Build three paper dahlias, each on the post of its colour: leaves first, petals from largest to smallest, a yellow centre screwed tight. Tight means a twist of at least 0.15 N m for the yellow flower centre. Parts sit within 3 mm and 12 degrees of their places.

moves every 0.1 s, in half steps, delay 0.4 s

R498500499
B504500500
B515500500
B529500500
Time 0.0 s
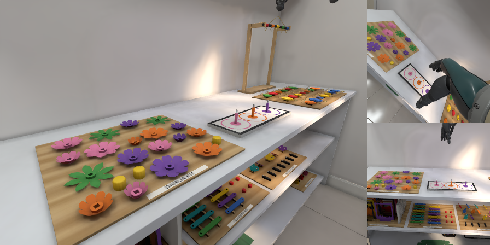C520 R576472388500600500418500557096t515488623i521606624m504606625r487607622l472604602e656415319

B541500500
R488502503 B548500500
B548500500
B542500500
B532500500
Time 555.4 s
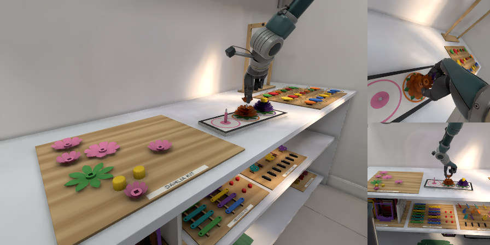C520 R558544427498600503518497598022t515521624i515573625m506544570r490540563l479539557e600431377

R499508497
R501506498
R501506498
R501506498
R499506497
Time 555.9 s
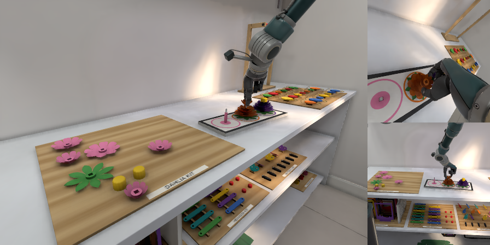C520 R558546427498600504518497598022t515521624i515573625m506544570r490540563l479539557e600433378

hold
hold
hold
hold
R502498496503498499500
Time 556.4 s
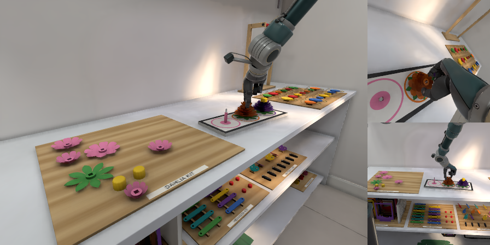C520 R558548427498600504518497598022t515521624i515573625m506544570r490540563l479539557e599435378

hold
R502500496
hold
R499502497
R499502497
R501502498
R501502498
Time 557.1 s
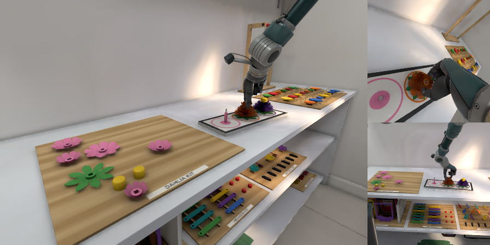C520 R558548427499600505518496598022t515521624i515573625m506544570r490540563l479539557e599435378

hold
R501498498
hold
hold
hold
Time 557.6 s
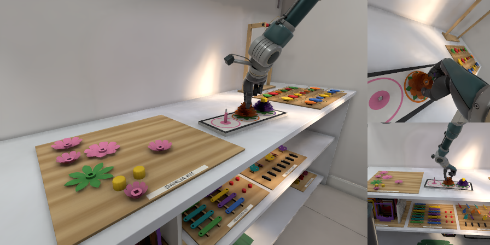C520 R558549427499600505518496598022t515521624i515573625m506544570r490540563l479539557e599435378

hold
hold
hold
R497498497
hold
R498500495
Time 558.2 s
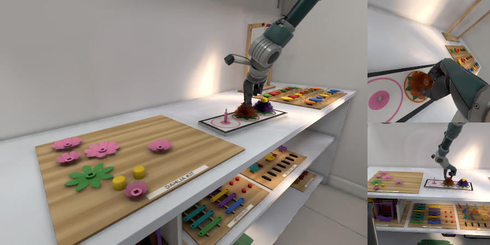C520 R558549427499600505518496598022t515521624i515573625m506544570r490540563l479539557e599435378

hold
hold
hold
R501502498
hold
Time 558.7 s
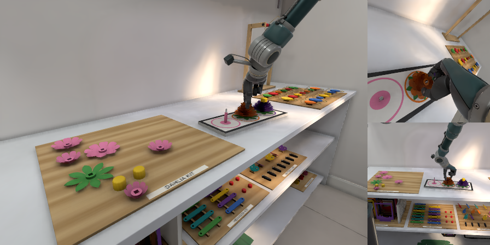C520 R558549427499600505518496598022t515522624i515573625m506544570r490540563l479539557e599435378

R501498498
hold
hold
hold
hold
hold
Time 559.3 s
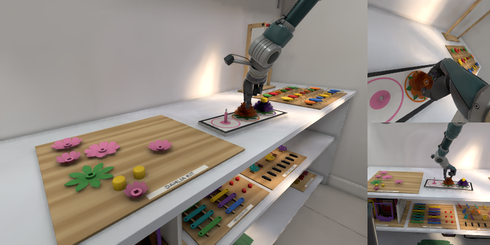C520 R558549427499600504518496598022t515522624i515573625m506544570r490540563l479539557e599435378

R499500497t500502500r500501499
Rt500501500i500498500
Rt500499500i500501500r500499500
Rr500499501
Rt500498500i500502500
Rt500497500i500502500
Rt500497500i500503500
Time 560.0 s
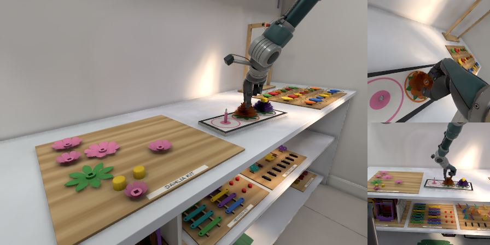C520 R558549427499600505518496598022t515521624i515573625m506544570r490541562l479539557e599436378

Rt500497500
hold
hold
hold
hold
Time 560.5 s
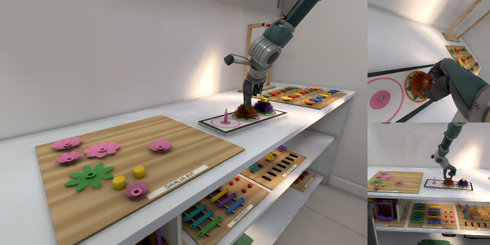C520 R558549427499600505518496598028t514518624i515577625m506544570r491540563l479539557e599436378

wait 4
R500496496
R499494497
R501490498m500500501r500500501l500500501
R501484498m500500503r500500502l500500502
R499480497
R499480497m500500503r500500502l500500502
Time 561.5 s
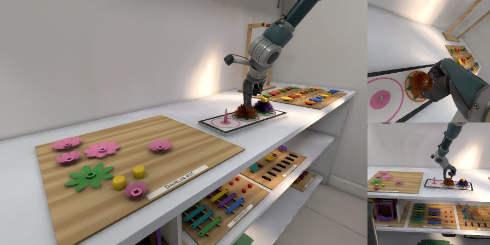C520 R558549427499600505518496598028t514517624i515577625m506544570r491540563l479539557e599435378

R498486495
R494492493500498500500
R490494489
R484494482500496500500t500499500
R477492472500494500500
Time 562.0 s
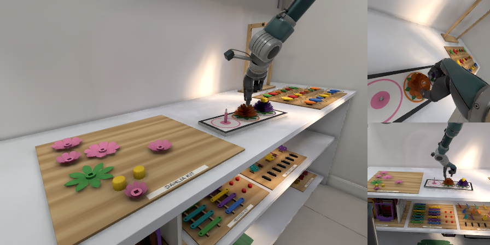C520 R558545427499600505518496598029t514517624i515577625m506543574r491540566l479539559e600432377

R473492468500494500500
R467492461500494500500t501500500
R461496454500492500500
R456498447500490500500
R450500440498490499500
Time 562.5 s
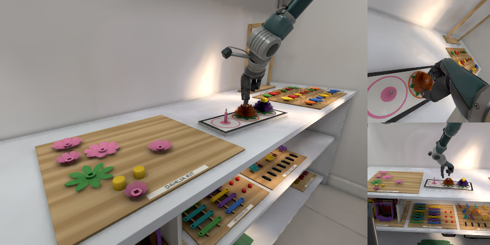C520 R553543422499600504514496599029t514516624i515577625m506544574r491540566l478539560e600432377

R442500434498488499500
R439500431500488500500
R436500427500488500500
R436500427498486499500
R436500427498486499500
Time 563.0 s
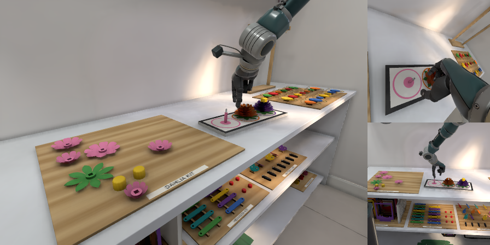C520 R542543410499600504506496600029t515516624i515577625m506544574r491540566l478539560e599435378

R436502427500488500500
R436502427500488500500
R436502427498486499500
R436502427498486499500e461560500
R436502427500486500500
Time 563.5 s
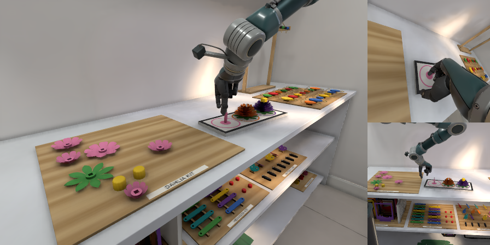C520 R523543389499600503493497600029t515516624i515577625m506544574r491540566l478539560e593451380

R438502428500488500500
R439504426498488499500
R438504428500486500500
R438504428500486500500e441558484
R438506428498488499500
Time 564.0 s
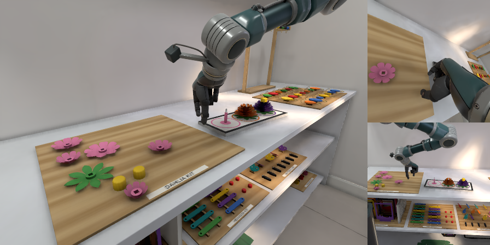C520 R506544371499600502481498598029t515516624i515577625m506544574r491540566l478539560e582469379

R438508433498488499500
R444512435500488500500
R448516441500488500500e445538475
R453520448500490500500
R460520453499492502500
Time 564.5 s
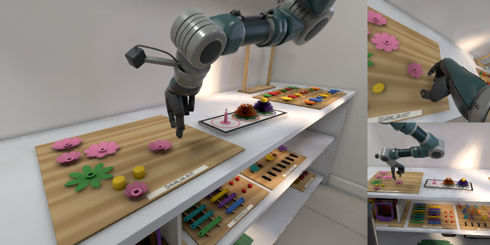C520 R489545352500600501469499595029t515516624i515577625m506544574r491540566l478539560e565486373

R468520459499492502500
R474516466500492500500
R477512472e474510490
R482508477500496500500
R488506483
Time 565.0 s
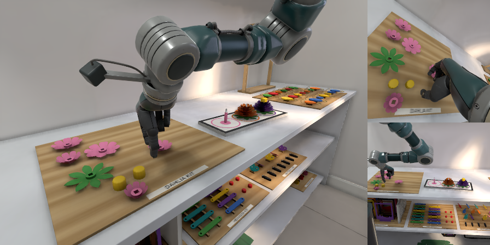C520 R477551339500600500461499592029t515516624i515577625m506544574r491540566l478539560e553495366

R493504490
R498502495
hold
hold
Rt500499501i500501501m500500501
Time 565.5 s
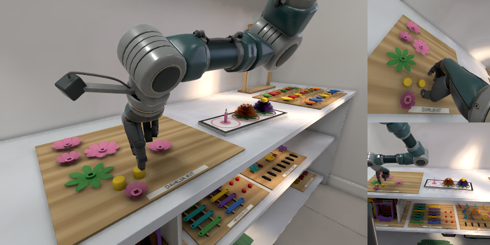C520 R472553335500600500458499591029t515516624i515577625m506544574r491540566l478539560e547497364

Rt500493501i502509501m499501511
Rt500483501i504518501m499510532
Rt500478500i506520500m499538547
Rt500479498i505516498m500559538
Rt500487497i503510497m501552518
Rt500494498i503506498m501526502
Rm501510499
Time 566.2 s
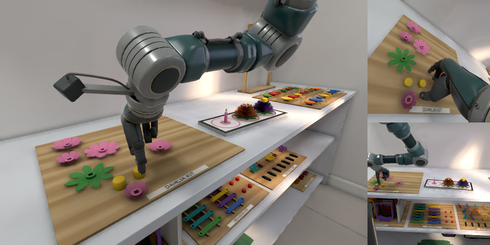C520 R472553335500600500458500591058t515501626i519595627m505553607r491540566l478539560e547497364

hold
hold
hold
hold
hold
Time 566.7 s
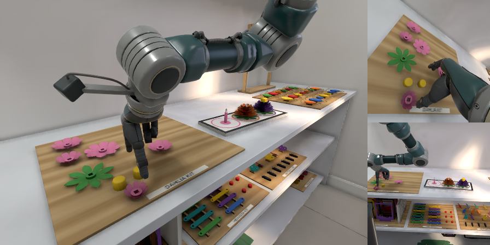C520 R472553335500600500458500591096t515488623i523603625m506605625r491540566l478539560e547497364

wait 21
Rt500502501i501500500m500499500
Rt500511501i500495500m500493500
R500502496t500517501i500490500m500488500
R500506496i500492499m500487500
R501506498t500511500i500495498m500487500
R501504498t500512500i500494499m500488500
R501504498t500514500i500489500m500488500
R502506496498498499500t500512500i500487500m500488500
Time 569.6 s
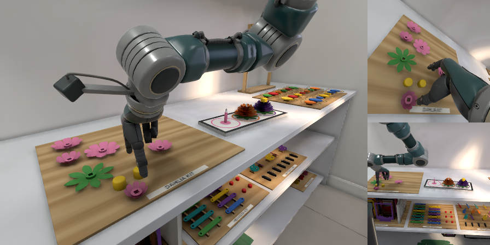C520 R472553334500600500458500591080t515501624i523594627m506597625r491540566l478539560e547498363

R501506498t500508500i500488500m500488500
R501504498500500500500t500502500i500490500m500495500
R499504497t500501500i500495500m500496500
R499506497t500498500i501500500m500500501
R501506498t501508499i500497500m500495499r500500499l500500499
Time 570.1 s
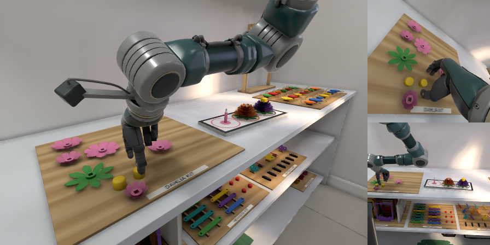C520 R472555334500600500457501590046t515519624i523580625m506578625r491540566l478539560e548498363

R501504498t500502500i500498500m500499500r499500500l501500500
R501504498t500508499i499495500m500496499r500500499l500500499
R500504496t500498500i500499500m500501500r500500501l500500501
R502506496i500501500
R501506498
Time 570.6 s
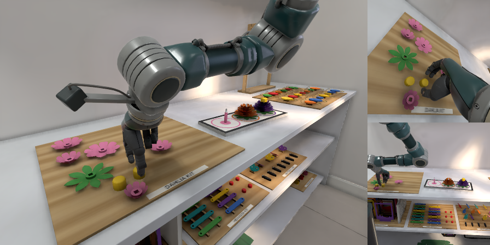C520 R472557334500600500457500590038t515521624i524574625m506573625r491540566l478539559e548498363

R501506498i500501500
R499504497
R499504497
R501504498
R501504498
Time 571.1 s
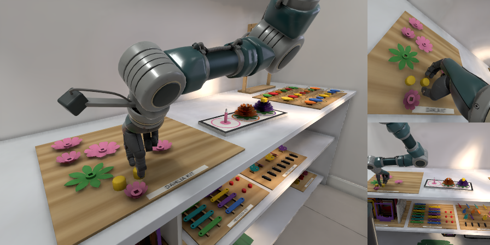C520 R472558334500600500457500590035t515522624i523572625m506572625r490540566l478539560e548498362

hold
R501502498
hold
hold
hold
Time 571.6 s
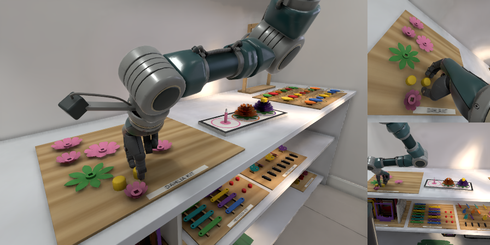C520 R472559334500600500457500590035t515522624i523572625m506572625r490540566l478539560e548499362

Rt500504500i500495500m500496500
hold
Ri500495500m500496500
Rt500503500i500495500m500496500
Ri500495500m500496500
Rt500503500i500495500m500496500
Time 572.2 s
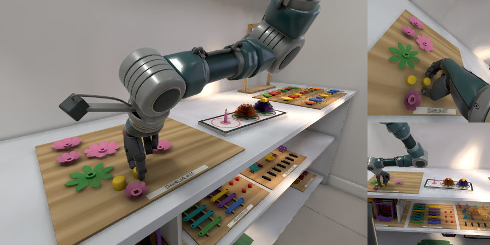C520 R472560334500600500457500590029t515525624i523568625m506569625r490540566l478539560e548499362

Rt500503500i500495500m500496500
Rt500499500i500500499m500496500
Rt500502500i500498499m500499500
Rt500507499i499497499m500499499r500500498l501500498
Rt500509498i499496499r500500497
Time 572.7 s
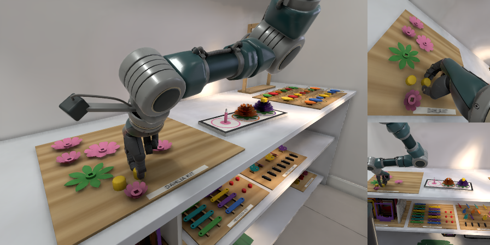C520 R472560335500600500457500590022t515527624i524563626m506564625r490540566l478539560e548499362

Rt500506498l501500497
Rt501506499i500495499m500497499r500500497
Rr500500497l500500498
Rr500500497l500500498
Rt501507498i499496499r500500497l500500498
Rr500501498l500501498
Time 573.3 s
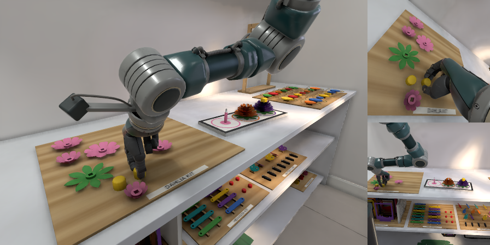C520 R472560335500600500457500590020t515528624i523562625m506564625r490540564l479539557e548499362

Rl500501498
Rr499501499
Rt501508499m500497499r499501498l500501498
hold
Rr500501499
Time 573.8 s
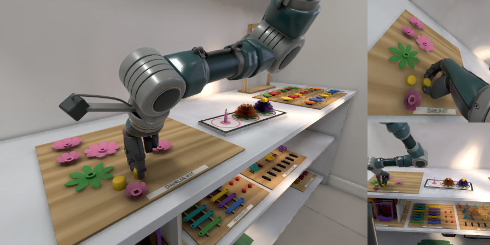C520 R472560335500600500457500590020t515528624i524561625m506563625r491540560l479540554e548499362

R501498498t502508498i499495499r500501499
R501496498
R501494498r500501499
R500488496t501508498m500496499l500500499
R500480496r500501499
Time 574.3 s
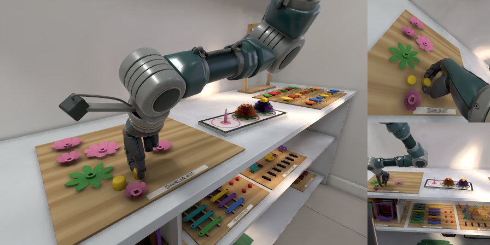C520 R472560334500600500457500590020t515528625i524562626m506563625r490542557l478541552e548499362

R501472498
R504466502500502500500e499488513
R511462509500504500500
R519460522500504500500
R533462534500504500500
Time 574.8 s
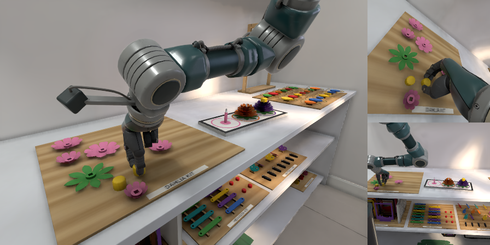C520 R472556334500600500457500590019t516528624i524562626m506563625r490543556l478541551e548498362

R544464544500506500500
R552466554500508500500e557454539
R556472560501508498500
R558478566501506498500
R563486566500506500500
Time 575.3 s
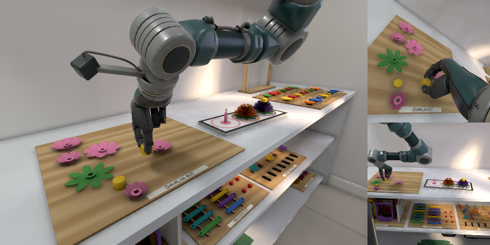C520 R477546340500600499460500592019t516528624i524562626m506563625r490543556l478541551e552494367

R565492569502508501500
R565496569500508500500e571424523
R564498568500508500500
R563498570500508500500
R563500570500508500500
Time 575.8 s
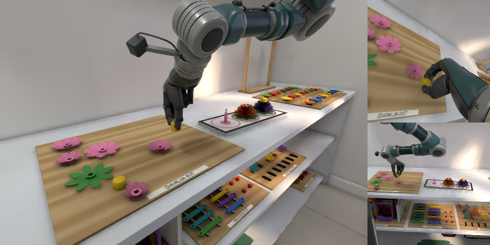C520 R495541360500600500467500595019t516528624i524562626m506563625r490543556l478541551e574477377

R565500569501508498500
R566498567503508499500
R566498567502508501500
R565498569500508500500
R565500569500508500500
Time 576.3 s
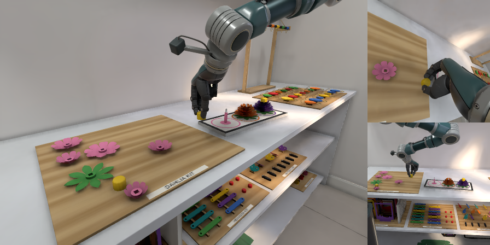C520 R511541377500600499474501596019t516528624i524562626m506563625r490543556l478541551e587460380

R564500568500510500500
R564500566500510500500
R564498566502508501500
R563498566502508501500
R560498562500508500500
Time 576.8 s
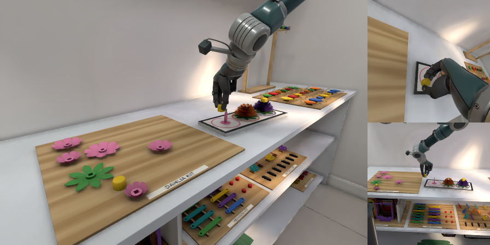C520 R529541396500600500481500598019t516528624i524562626m506563625r490543556l478541551e597441379

R553498557501508498500
R548498550501506498500
R542502543500506500500
R536504538
R529506533502504501500
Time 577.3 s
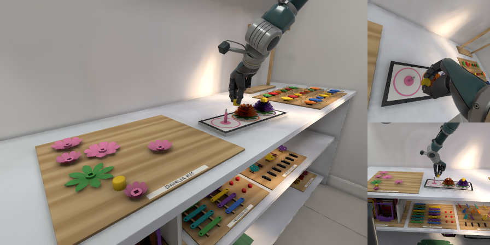C520 R547541415500600500490500599019t516528624i524562626m506563625r490543556l478541551e600428377

R524504524
R520504518501504498500
R514504513
R509502509
hold
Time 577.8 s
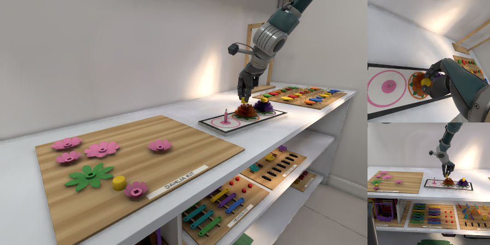C520 R555542425500600500493500600019t516528624i524562626m506563625r490543556l478541551e601427376

R503500499
hold
hold
hold
hold
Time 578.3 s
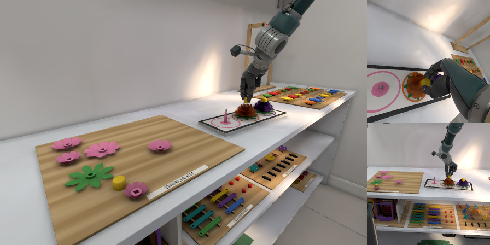C520 R558543428500600500495500600019t516528624i524562626m506563625r490543556l478541551e601427377

Rt500508498i499494498m500498499l500501500
R499500497
R498502499
R498502499
R499502497
R500502496
R500502496
hold
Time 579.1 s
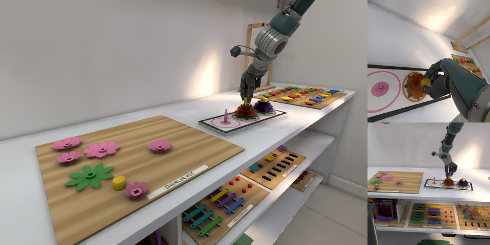C520 R558544428500600500495500600019t515528624i524561626m506563625r490543556l478542551e600428377

R501502498
R501502498
hold
R501502498
hold
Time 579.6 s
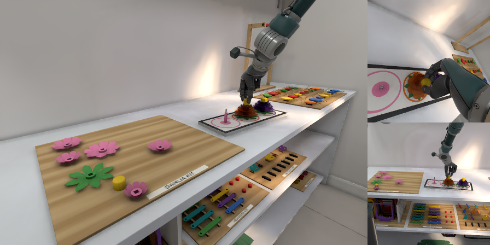C520 R558544428500600500495500600019t515528624i524561626m506563625r490543556l478542551e600429377

R500502496
hold
R499502497
hold
R501502498
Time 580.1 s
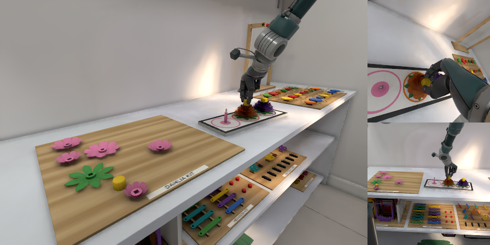C520 R558545428500600500495500600019t515528624i524561626m506563625r490543556l478542551e600430377

R501502498
hold
hold
hold
R501500498500506500500
